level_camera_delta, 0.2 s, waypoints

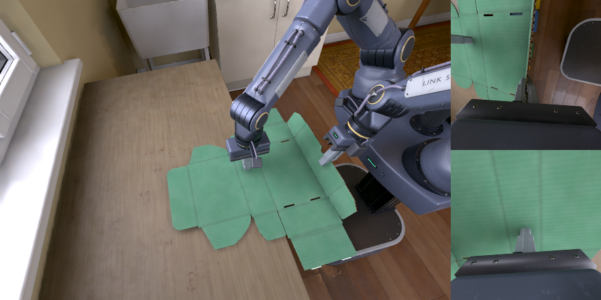R 35 596 375, 0 100 0, -97 0 -24, 0. L 256 559 357, -36 93 -9, 90 37 23, 2. Base. Camera 612, -4 81 59, 100 5 0

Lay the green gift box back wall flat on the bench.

R500503500 L500500500500500500498 B500500500
